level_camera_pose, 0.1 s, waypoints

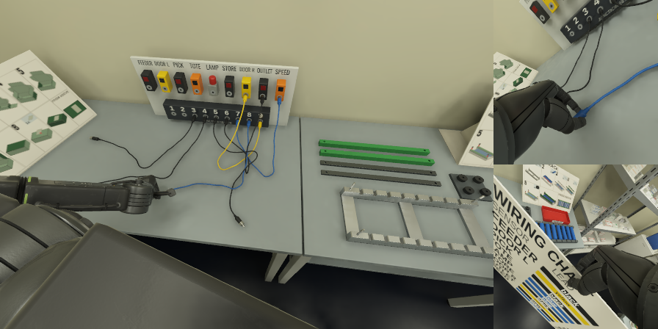R 759 260 -138, -16 98 -10, 80 19 56, 0, tips 12 34 104, 17 44 105, 3 43 104, -11 41 102, -23 41 91. L -300 653 346, -1 100 4, 38 4 -92, 3, tips 13 -27 105, 14 -48 106, 5 -37 54, -8 -34 49, -18 -35 44. Base. Head 23 54. Camera 1532, 0 81 58, 100 0 0
R690565216484598490580519556000t500500500i500500500m500500500r500500500l500500500 L425663337499600504538504408003t500500500i500500500m500500500r500500500l500500500 B500500500 E500500

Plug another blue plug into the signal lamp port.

R690565216484598490580519556001t500530483i498478487m501495497r501497498l499500500 L425658337499600504538504408000t503485495i502514495m500499499r500499499
